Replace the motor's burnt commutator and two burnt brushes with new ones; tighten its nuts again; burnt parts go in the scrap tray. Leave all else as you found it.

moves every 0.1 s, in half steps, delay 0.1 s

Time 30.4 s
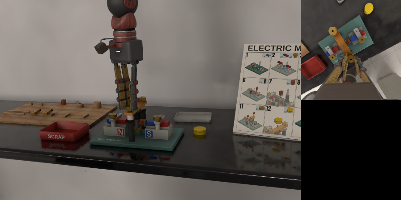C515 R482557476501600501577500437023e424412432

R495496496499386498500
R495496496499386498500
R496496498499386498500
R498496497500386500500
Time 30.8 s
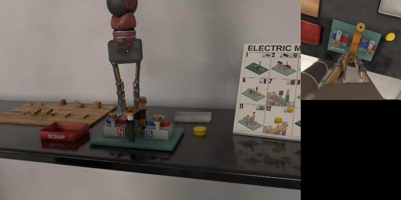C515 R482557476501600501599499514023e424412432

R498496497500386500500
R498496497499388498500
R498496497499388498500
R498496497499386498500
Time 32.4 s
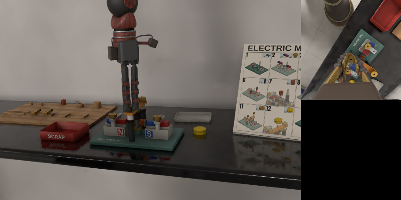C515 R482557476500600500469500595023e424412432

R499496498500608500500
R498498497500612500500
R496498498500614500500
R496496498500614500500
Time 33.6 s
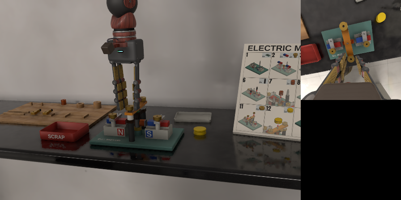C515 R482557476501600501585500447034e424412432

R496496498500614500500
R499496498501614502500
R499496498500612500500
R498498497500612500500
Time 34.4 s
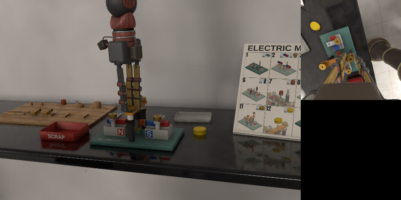C515 R482557476501600500440501420034e423412432

R499496498501614502500
R498496497500614500500
R498496497500614500500
R496496498502612499500
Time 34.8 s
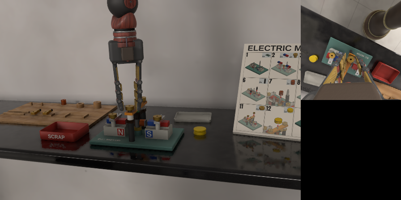C515 R482557476500600500400500491034e424412432

R497496499500612500500
R497496499500606500500
R499496498500568500500
hold
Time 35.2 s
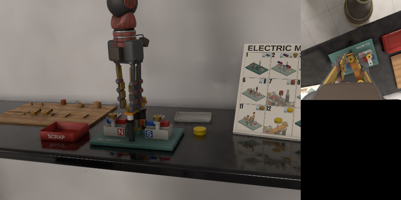C515 R482557476500600501422500563034e424412432

hold
hold
R496496498500498500487
R496496498500496500500
R499496498500490500500
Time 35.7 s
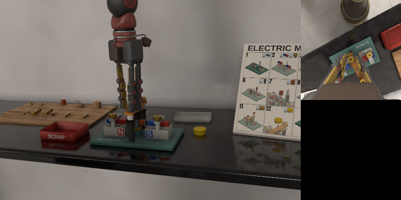C515 R482557476500600500425500566034e424412432

R499498498500480500500
R499498498502448499500
R496496498502414499500
R497496499499394498500
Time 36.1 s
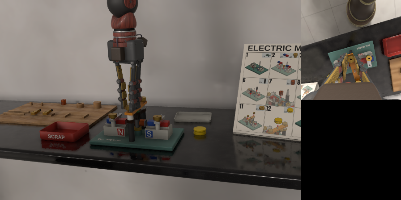C515 R482557476500600501410500543024e424412432

R497496499499388498496
R497496499500386500500
R497496499500386500500
R497496499500386500500
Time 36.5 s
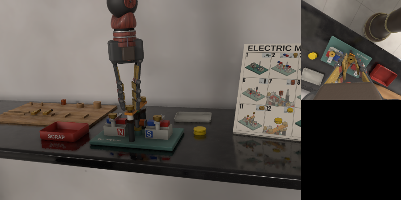C515 R482557476501600500407501463024e424412432

R497496499500386500500
R496496498500388500500
R496496498500388500500
R496496498500386500500
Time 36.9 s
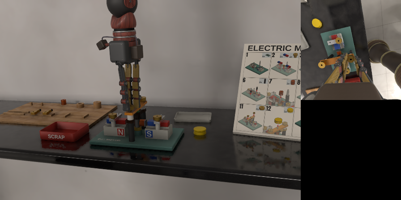C515 R482557476501600500464501407023e424412432

R496496498500386500500
R496496498500388500500
R496496498500388500500
R496496498500386500500
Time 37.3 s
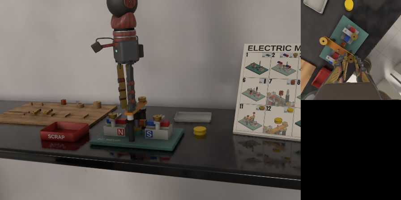C515 R482557476501600501545500411023e424412432

R496496498500386500500
R496496498500386500500
R496496498500388500500
R496496498499388498500
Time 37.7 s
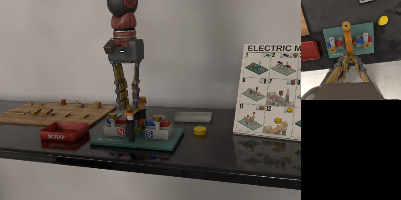C515 R482557476501600501596500473023e424412432

R496496498499386498500
R496496498500386500500
R498496497500386500500
R498496497499388498500
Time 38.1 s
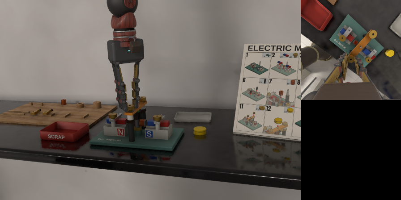C515 R482557476500600501585499553023e424412432

R498496497499388498500
R498496497500386500500
R498496497500386500500
R498496497500386500500
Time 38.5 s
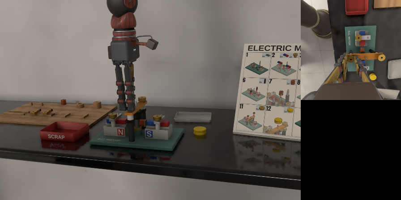C515 R482557476500600501518499598023e424412432

R498496497500394500500
R499496498502434499500
R499496498502476499500
hold
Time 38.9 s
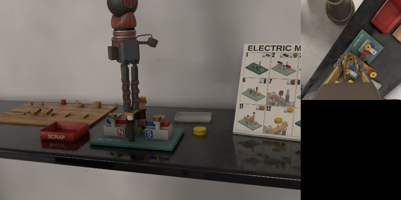C515 R482557476500600501459499591023e424412432

R499496498500500500500
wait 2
R499496498500508500514
R499496498500522500510
R499496498500554500500
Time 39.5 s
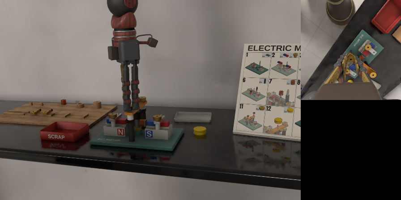C515 R482557476500600501461500592023e424412432

R499496498500588500500
R496498498500610500500
R496498498500618500500
R496496498500622500500
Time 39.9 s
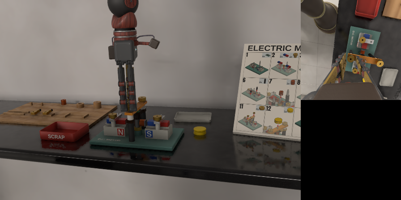C515 R482557476500600501517499599034e424412432

R496496498500622500500
R498496497500620500500
R498496497500620500500
R499496498500622500500
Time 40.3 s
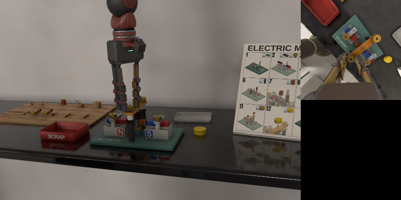C515 R482557476500600501587499549034e424412432

R497496499500622500500
R497496499500620500500
R496496498500620500500
R498496497500620500500
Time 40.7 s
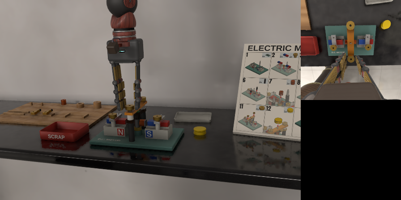C515 R482557476501600500593499464034e424412432

R498498497500620500500
R499498498502622499500
R497496499503622501500
R496494498503620501500
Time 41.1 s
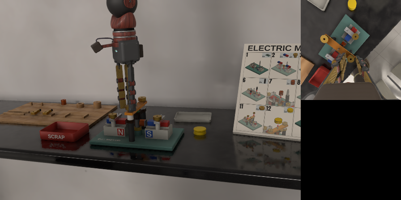C515 R482557476501600500531500405034e424412432

R498496497500620500500
R498498497500620500500
R497496499500622500500
R497496499501622502500
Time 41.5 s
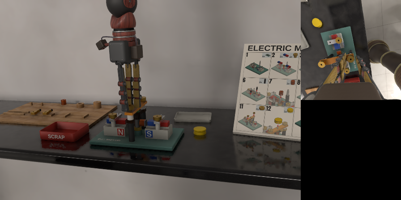C515 R482557476501600500446501416034e424412432

R499496498500612500500
R498496497500572500500
hold
hold
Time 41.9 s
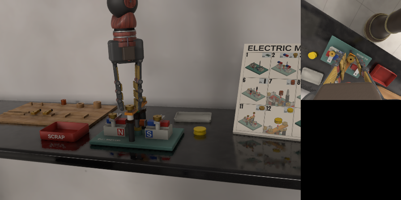C515 R482557476501600500403501475034e424412432

hold
R496498498502498499487
R499498498500496500500
R499496498500490500500
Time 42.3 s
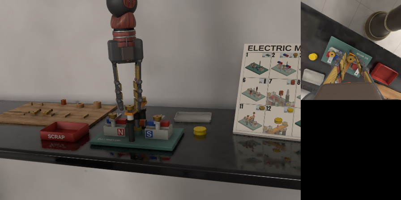C515 R482557476501600501403501476034e424412432

R499496498500480500500
R496496498500448500500
R496496498500412500500
R496496498502390499500
